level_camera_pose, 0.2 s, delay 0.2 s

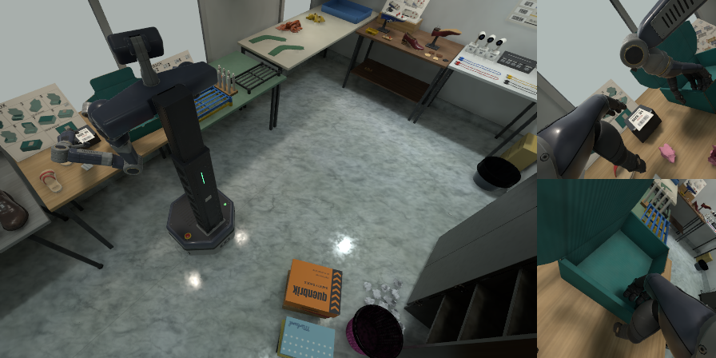R -874 1132 1159, -11 99 -11, 68 16 72, 50, tips 15 14 124, 20 79 125, 4 79 125, -13 80 121, -28 82 109. L -977 1022 960, -20 86 46, 35 50 -79, 96, tips 15 10 123, 21 -103 125, 4 -104 125, -12 -105 122, -28 -103 103. Base. Camera 1976, 4 80 59, 100 -5 0
R282783540489599489568516572050t500500500i500500500m500500500r500500500l500500500 L256756490480586546535550421096t500500500i500500500m500500500r500500500l500500500 B500500500

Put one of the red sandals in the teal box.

R282776540489599489568516572050l500501500 L256756490480587546535550421096i500499500
